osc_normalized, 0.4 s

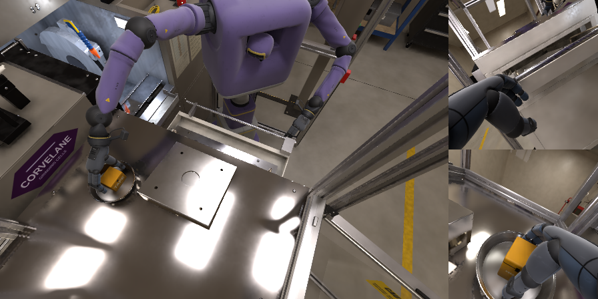R 518 -728 1317, 31 10 -94, 68 -72 15, 81, tips 17 -8 105, 26 88 107, 7 88 107. L 439 79 1047, 9 -46 -88, -63 66 -41, 36, tips 17 -15 106, 26 -66 107, 7 -66 107. Camera 889 -497 2013, -43 20 -88, 36 93 4

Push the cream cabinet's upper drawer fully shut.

[0.008, -0.004, 0.259, 0.000, 0.000, 0.000, -0.85, 0.000, 0.000, 0.000, 0.000, 0.000, 0.000, 0.000, 0.000, 0.000, 0.000, 0.000, 0.000, 0.000, 0.000, 0.000, 0.13, 0.000, 0.000, 0.000, 0.000, 0.000, 0.000, 0.000, 0.000, 0.000]
